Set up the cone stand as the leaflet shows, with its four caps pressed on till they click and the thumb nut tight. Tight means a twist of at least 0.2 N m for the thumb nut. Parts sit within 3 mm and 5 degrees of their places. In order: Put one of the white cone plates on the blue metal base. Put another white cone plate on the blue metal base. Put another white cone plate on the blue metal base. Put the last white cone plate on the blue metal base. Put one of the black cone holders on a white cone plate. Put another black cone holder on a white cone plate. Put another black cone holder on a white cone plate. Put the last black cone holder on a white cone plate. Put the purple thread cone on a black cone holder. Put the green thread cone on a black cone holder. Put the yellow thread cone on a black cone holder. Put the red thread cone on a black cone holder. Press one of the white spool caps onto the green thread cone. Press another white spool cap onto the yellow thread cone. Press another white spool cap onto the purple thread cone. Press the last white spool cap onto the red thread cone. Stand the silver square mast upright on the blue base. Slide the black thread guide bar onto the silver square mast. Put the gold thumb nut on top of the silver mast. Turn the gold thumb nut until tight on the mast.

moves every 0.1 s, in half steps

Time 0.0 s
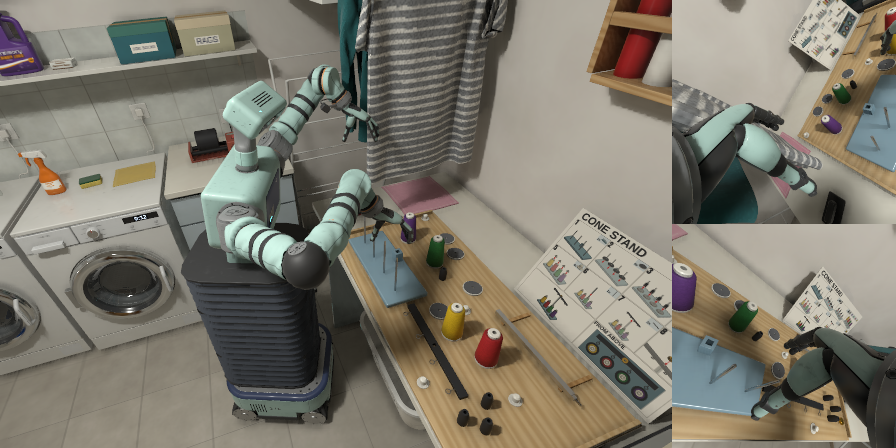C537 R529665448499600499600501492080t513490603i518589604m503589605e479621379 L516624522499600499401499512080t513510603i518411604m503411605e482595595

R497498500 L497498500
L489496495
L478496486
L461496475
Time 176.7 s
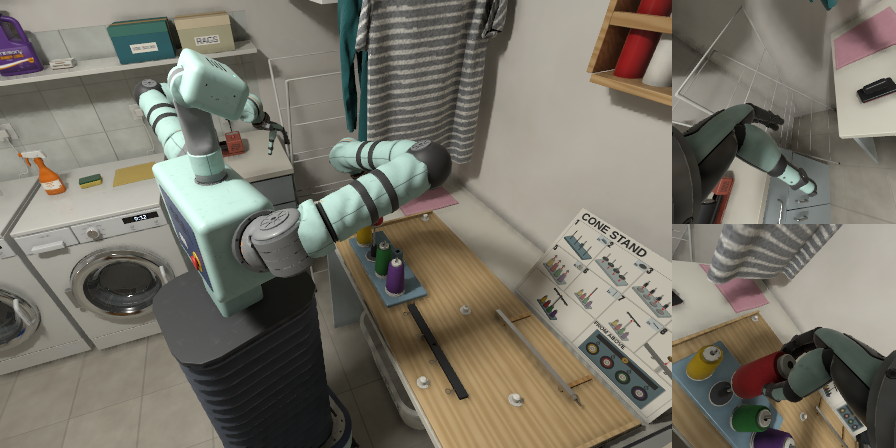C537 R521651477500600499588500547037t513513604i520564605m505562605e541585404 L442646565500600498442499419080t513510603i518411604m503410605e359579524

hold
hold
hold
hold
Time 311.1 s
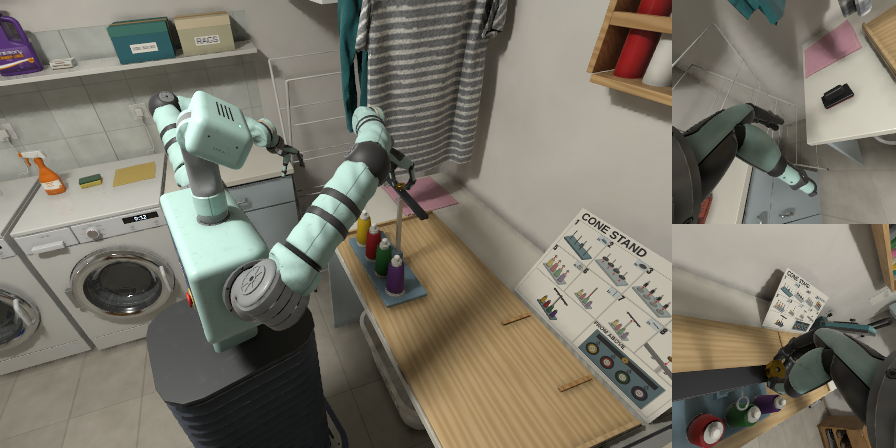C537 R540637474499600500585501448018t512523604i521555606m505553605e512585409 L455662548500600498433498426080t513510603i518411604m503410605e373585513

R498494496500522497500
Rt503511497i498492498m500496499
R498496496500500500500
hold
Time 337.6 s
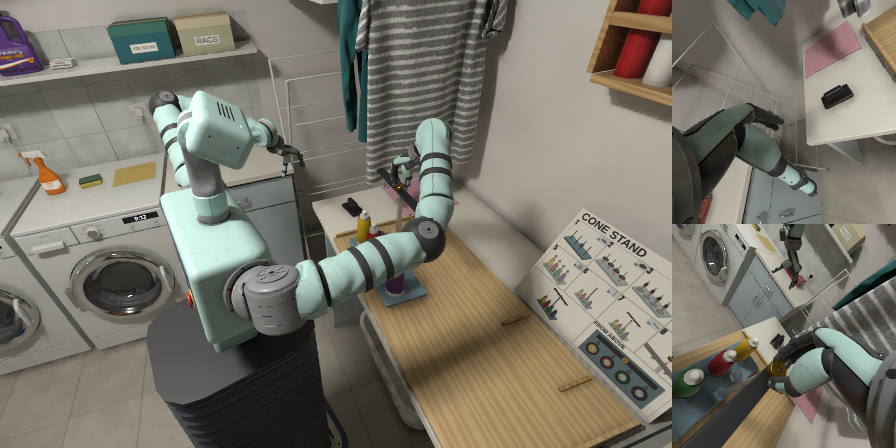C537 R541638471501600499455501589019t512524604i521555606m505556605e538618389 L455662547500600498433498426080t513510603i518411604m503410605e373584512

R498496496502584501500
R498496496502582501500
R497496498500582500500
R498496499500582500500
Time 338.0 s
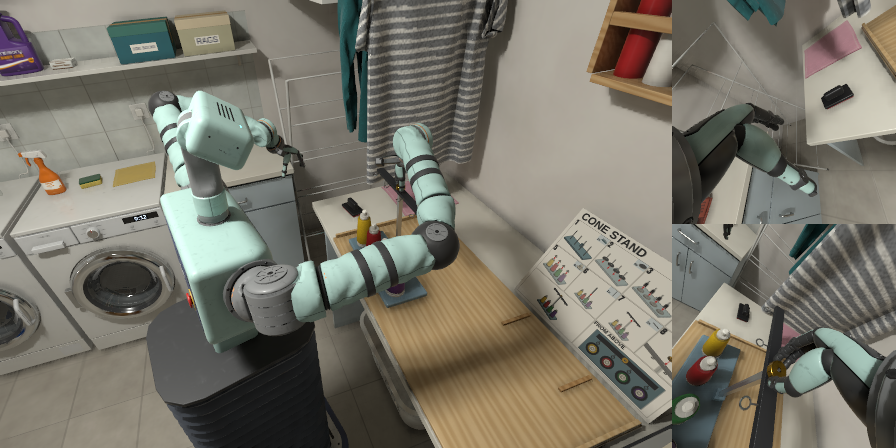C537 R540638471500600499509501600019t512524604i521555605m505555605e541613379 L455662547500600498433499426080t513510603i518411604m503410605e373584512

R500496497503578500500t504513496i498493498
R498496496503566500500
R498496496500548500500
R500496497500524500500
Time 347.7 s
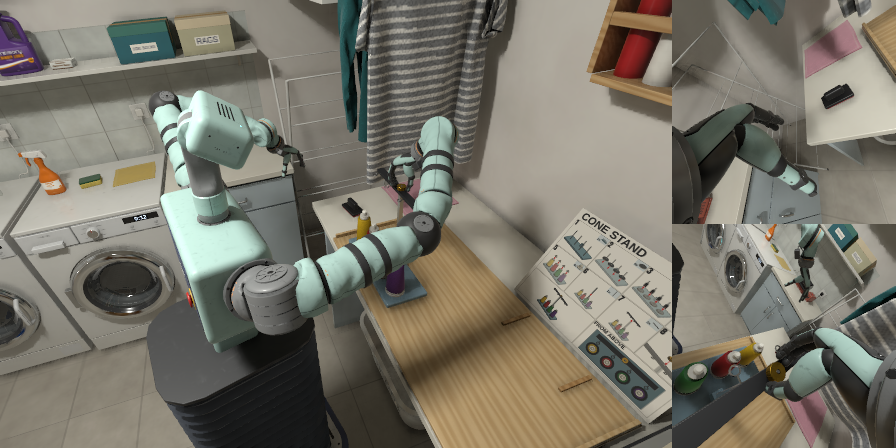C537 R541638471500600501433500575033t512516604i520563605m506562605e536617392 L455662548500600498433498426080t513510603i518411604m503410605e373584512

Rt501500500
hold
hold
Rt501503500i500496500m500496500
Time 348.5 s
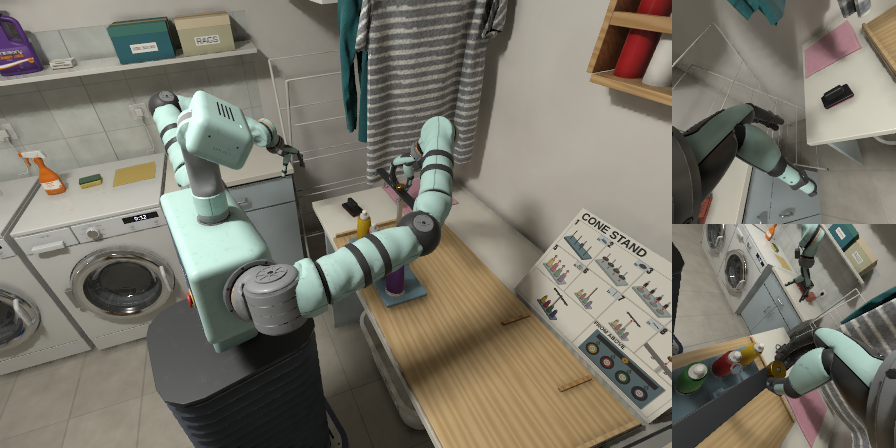C537 R541638471500600500434500575025t513520604i520558605m506558605e536617392 L455662548500600498433498426080t513510603i518411604m503410605e373584512

Rt501511497i499493498m499493498
Rt503527491i498487496m499486495
Rt505537482i497483492m499482491
R500496497500504500500t504535483i497482493m499483492
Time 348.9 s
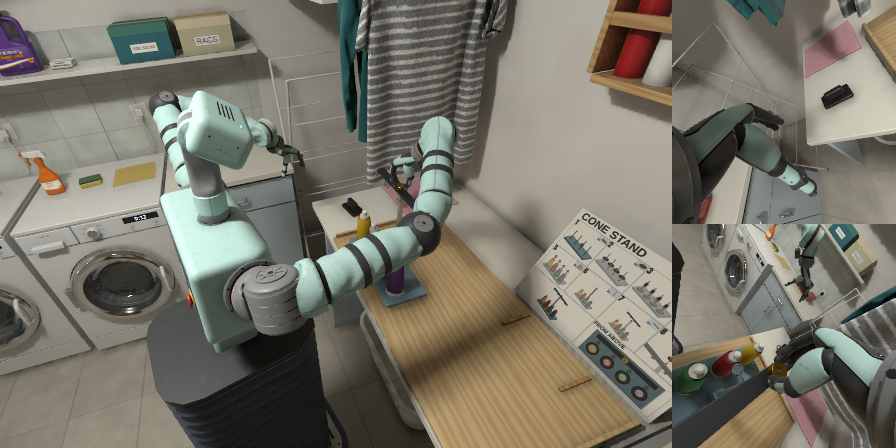C537 R541638471500600500434500575017t513525603i520553604m505555604e536617392 L455662548500600498433498426080t513510603i518411604m503410605e373584512

R506496499500516500500t503530486i498483494m500484493
R510496500500530500500i498484494m500484493
R507496497500546500500t505533483i498483493m500482491
R502496497501556498500t505531485i497485494m499482492
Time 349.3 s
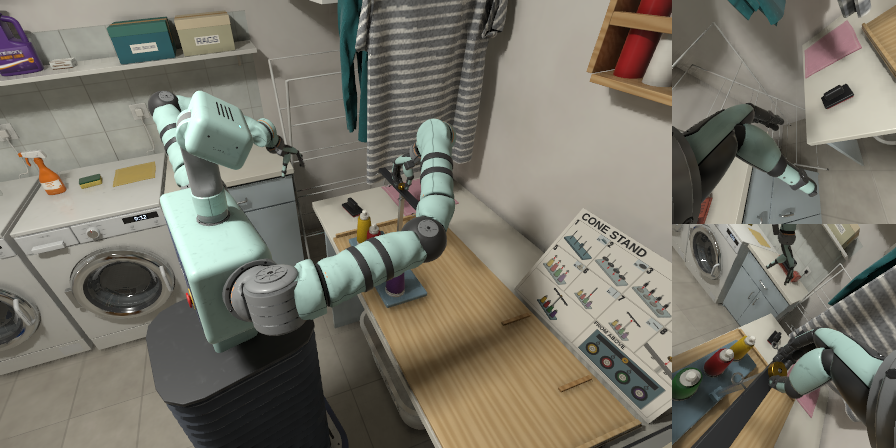C537 R542638471501600500457501590016t510525603i522553605m503555605e538617388 L454662548500600498433499426080t513510603i518411604m503410605e373584512

R502496497501558498500t506528488i496486495m500484493
R502496497502552501500t507526489i496487495m501485493
R502496497502530501500t508524491i496488496m500486494
R502496497t509522492i497489496m500487494
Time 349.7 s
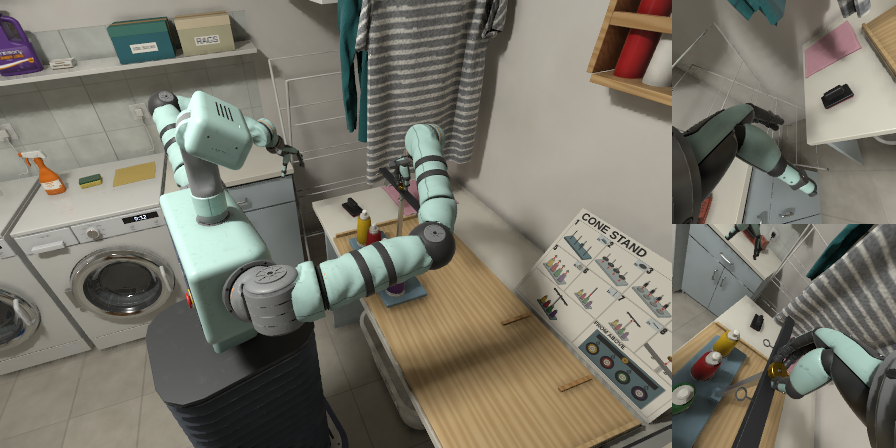C537 R541638471500600500485500599016t508525603i521552605m505555605e540615381 L454662548500600498433499426080t513510603i518411604m503410605e373585512

Rt509521492
Rt510520493i497490496m500489495
R501496496t506514496i498493498m500493497
R495496494500496500500t501503500i500498500m500498500
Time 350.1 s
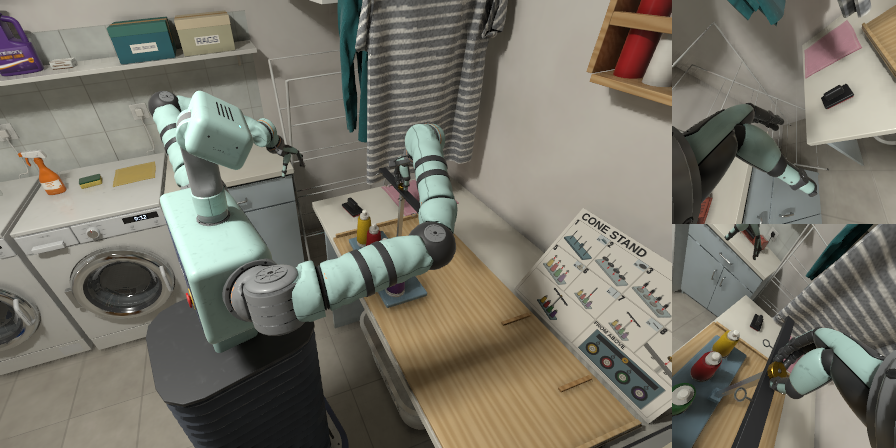C537 R541638471500600500484500599018t509524604i521553605m505555605e540615381 L455662548500600498433499426080t513510603i518411604m503410605e373585513

R492496494500486500500t499500500i500501500m500501500
R493498495500460500500t500499500i500501500m500501500
R496498495500446500500t500499500i500502500m500502500
R498496496500466500500t500498500i500502500m500502500
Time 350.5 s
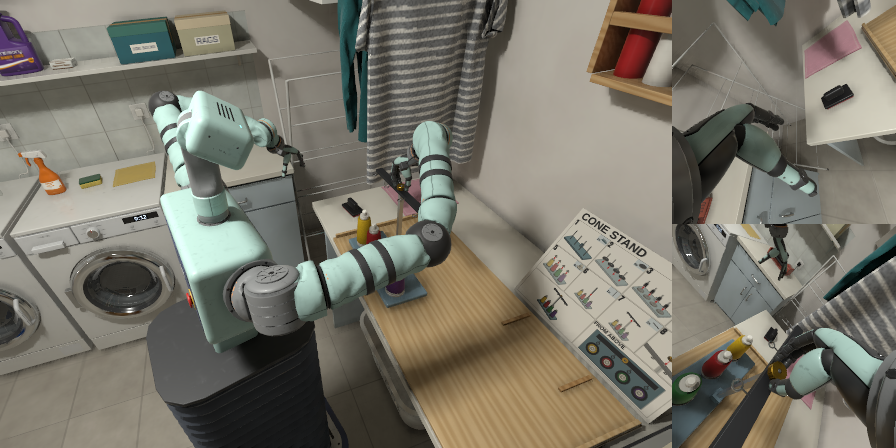C537 R541638471500600500457500590022t508521604i521555605m505557605e539617385 L455662548500600498433498426080t513510603i518411604m503410605e373585512

Rt501494500i500507500m500507500
Rt503494500
Rt503496500i499505500m500503500
Rt503499500
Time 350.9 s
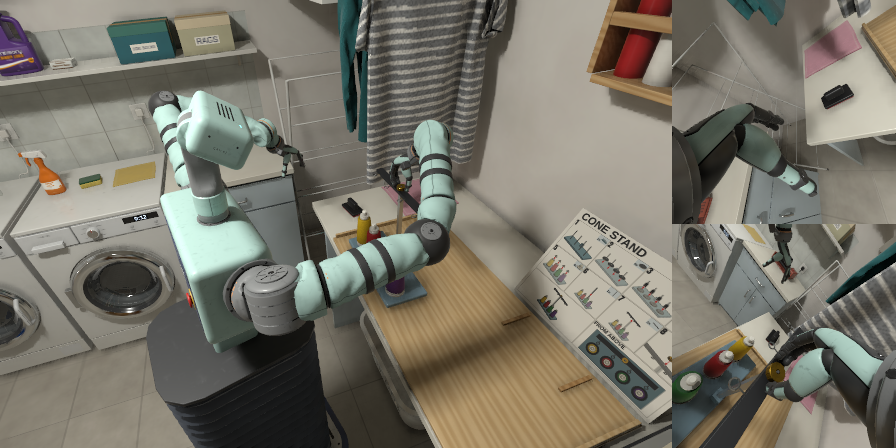C537 R541637471500600500456500590034t511516604i520562605m505563605e539617386 L455662547500600498433499426080t513510603i518411604m503410605e373584512

hold
Rt501502500i500498500m500498500
Rt501508500i500493500m500493500
Rt501507500i500494500m500494500
Rt501513498i499494499m500494498
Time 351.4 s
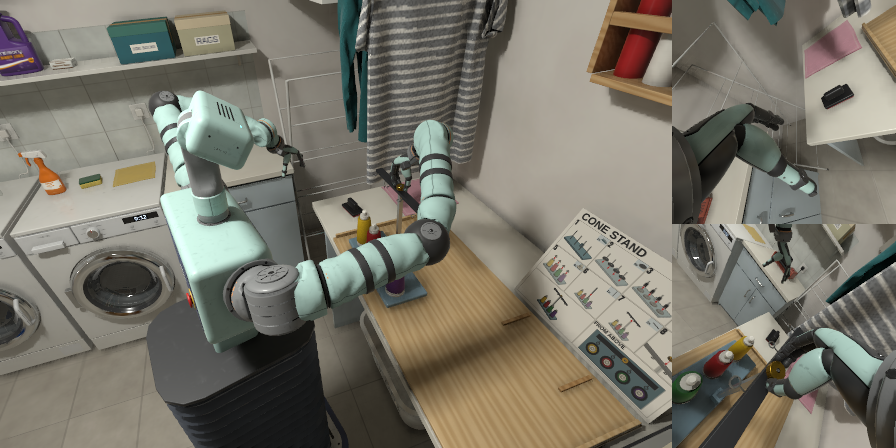C537 R541638471500600500456500590023t513521604i520557605m505557605e539617386 L455662548500600498433498426080t513510603i518411604m503410605e373584512

Rt500501500i500497500m500497500
Rt500503499i500497499m500497499
Rt502518494i499490497m500490497
Rt504532486i498484494m499485493
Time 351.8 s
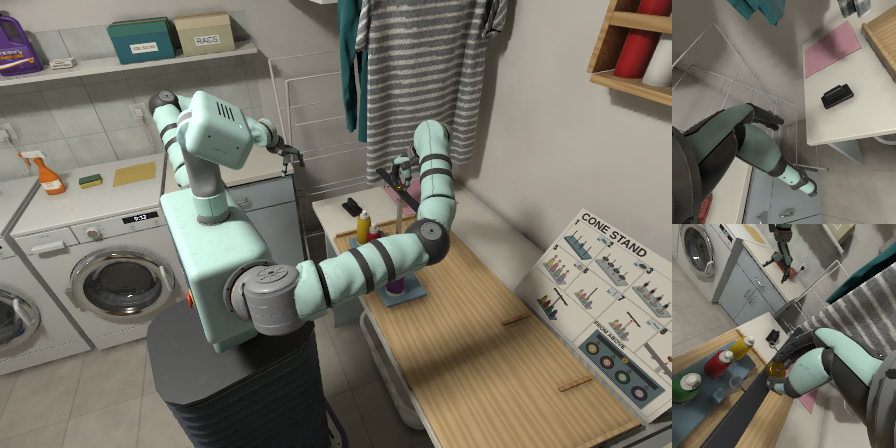C537 R541638471500600500456500590019t513523604i520555605m505555605e539617386 L455662548500600498433499426080t513510603i518411604m503410605e373584512

Rt505535482i497482493m499483492
R502498497500510500500t504535483i497481493m499482492
R507498500500524500500m500482491
R507496500500540500500t504533483
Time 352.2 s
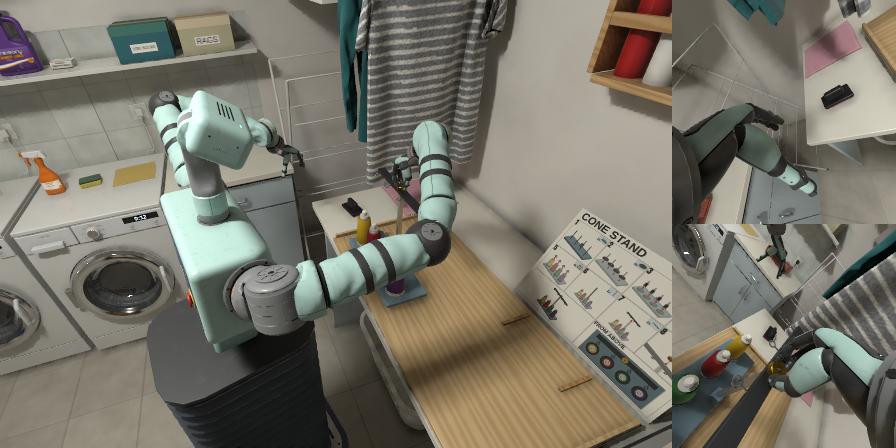C537 R541638471500600500464500593015t512526604i521554605m501553604e539617385 L455662548500600498433499426080t513510603i518411604m503410605e373584512

R502496497500552500500t504531484i496482493m503485493
R499498494500558500500t505528487i496484494m504488494
R498498496501558498500t506524490i496485495m504489495
R500498497501538498500t507522491i496486495m502489495
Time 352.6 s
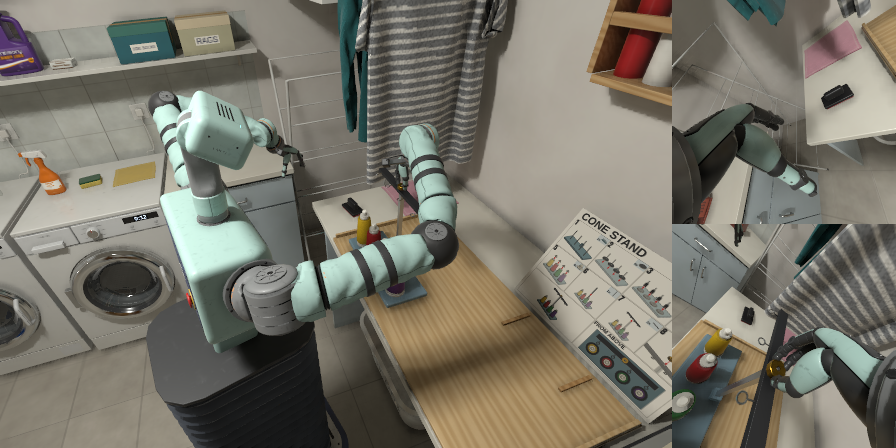C537 R541638471500600500500500600015t509526603i522555605m504554604e541612379 L455662547500600498433499426080t513510603i518411604m503410605e373585512

R500498497500514500500t508517494i496488496m500491497
Rt508513496i496490497m500494498
Rt509515496
Rt507514496i498491497
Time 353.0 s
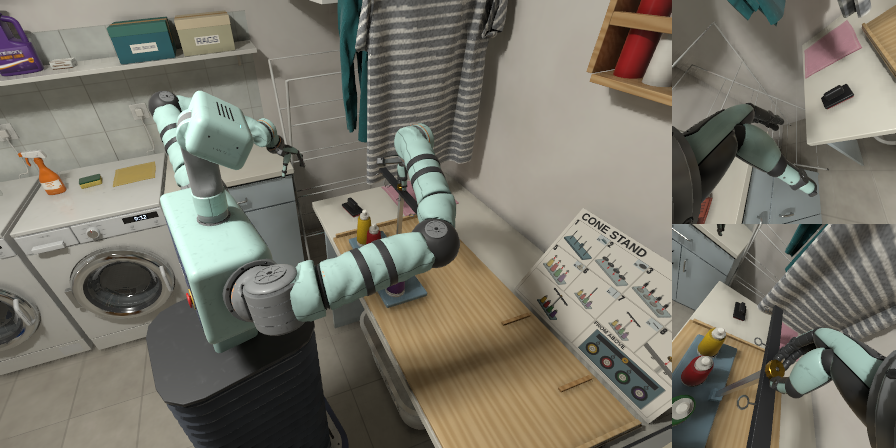C537 R541638471501600500511500599017t509524604i520555605m506553605e541611379 L455662548500600498433498426080t513510603i518411604m503410605e373585512

R495496497500498500500t503507498i500496499m500498499
R489496495500492500500t499501500i501500500m499501500
R489498495500476500500t499500500i500501500m499502500
R493498495500456500500t500499500i500502500m500502500
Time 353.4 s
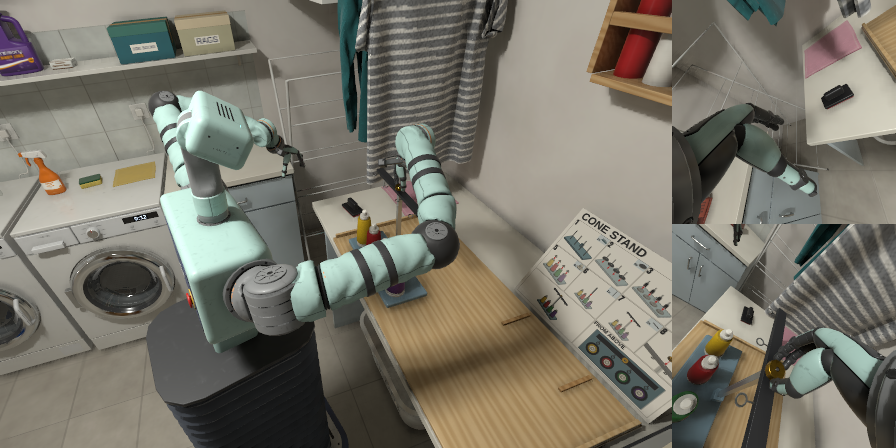C537 R540638471501600500497500600020t508523604i521556605m505555605e541612379 L455662548500600498433499426080t513510603i518411604m503410605e373585512

R501498496500442500500t500499499i500502500m500502500
R502496497502434501500t500495499i500504500m500504500
R500496497502440501500t502492500i499506500m500506500
R498498496500452500500t503494501i499504500
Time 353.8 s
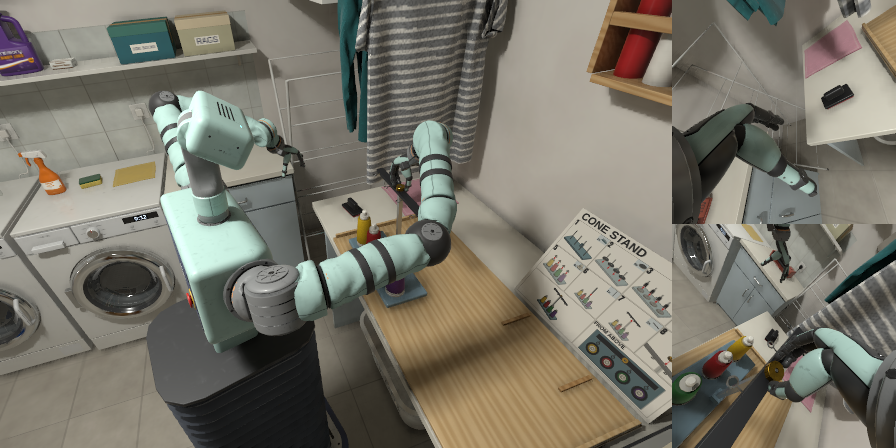C537 R541638471500600501453500588030t509517604i521561605m505560605e539617385 L455662548500600498433498426080t513510603i518411604m503410605e373585512

R498498496498472499500t503497501
Rt502500501
Rm500501501
Rt501501500
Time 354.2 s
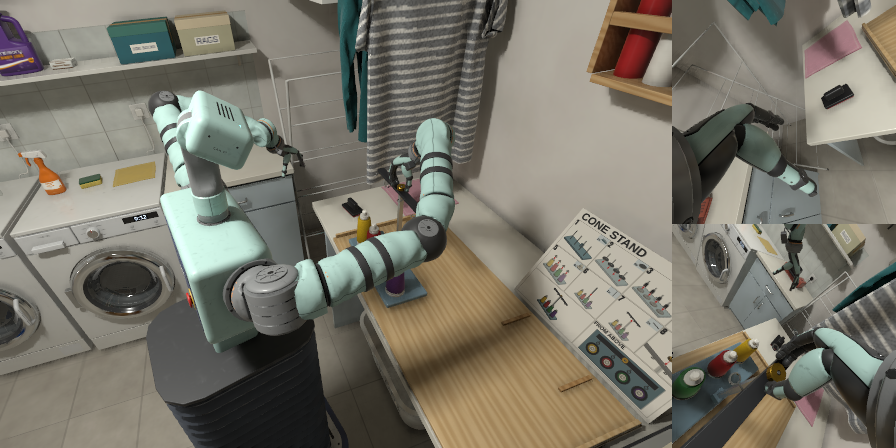C537 R541638471501600500446500584033t512516605i520562605m505562605e538617388 L455662548500600498433499426080t513510603i518411604m503410605e373584512

hold
Rt501503500i499497500m500498500
Rt501508500i500492500m500492500
Rt501506500i500495500m500495500
Rt501514496i499493498m500493497
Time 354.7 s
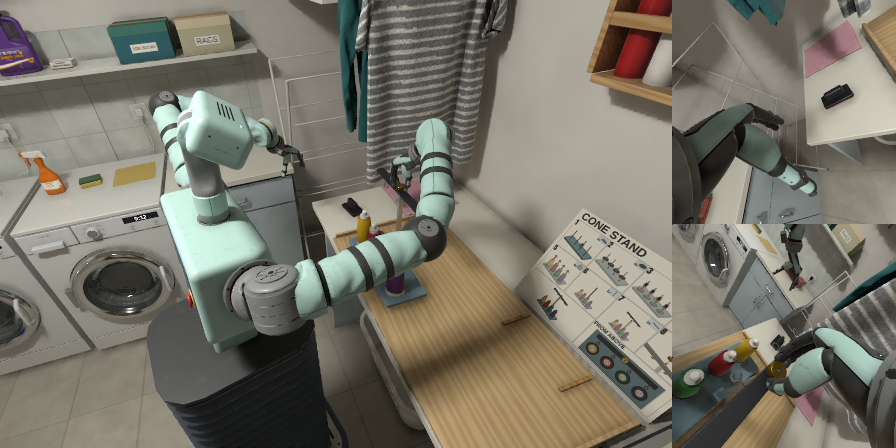C537 R541638471501600500446501584022t513522605i520557605m505557606e538617388 L455662548500600498433498426080t513510603i518411604m503410605e373584512

Rt503527490i498487496m499487494
Rt504536482i497482493m499481491
Rt504534483
R504496498502512501500i498482493
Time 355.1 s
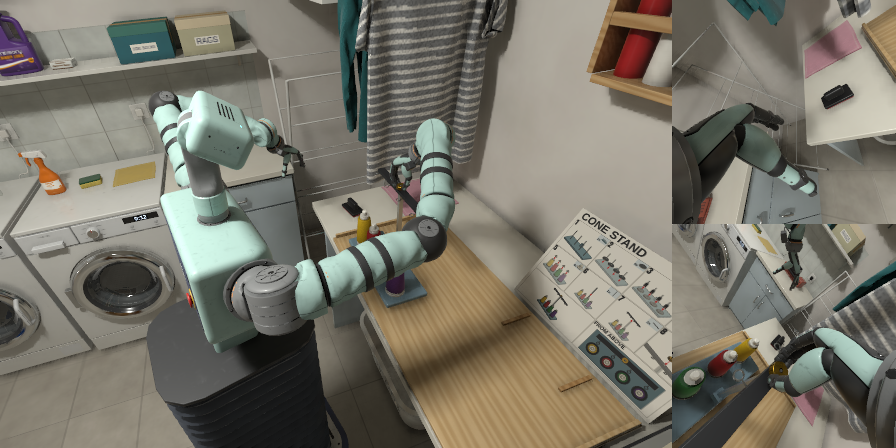C537 R541638471501600500446501584017t513526604i519555605m504556605e538617388 L455662548500600498433498426080t513510603i518411604m503410605e373584512

R510496500502528501500m500481491
R508496499500544500500
R502496497500556500500i497485494m500480491
R502496497500562500500
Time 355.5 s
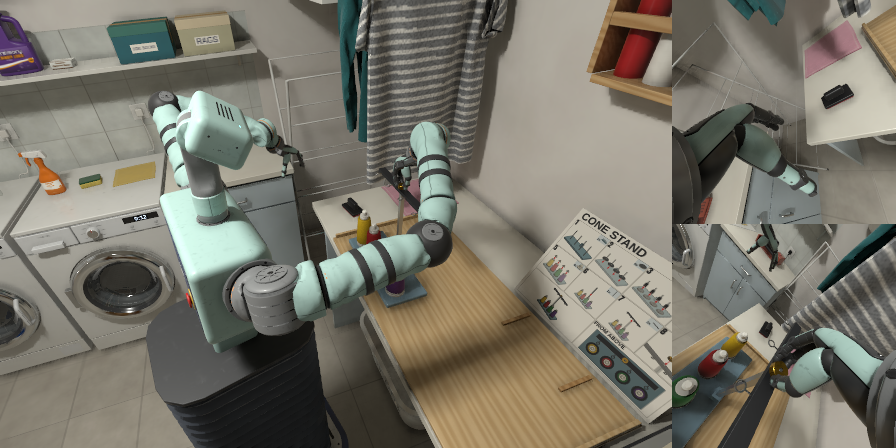C537 R541638471500600500475500597015t509527603i522553604m504556605e540616383 L454662548500600498433499426080t513510603i518411604m503410605e373584512

R502496497500562500500
R502496497501540498500t510530485m501481492
R502496497t512529486i496487495m501482492
Rt513528487
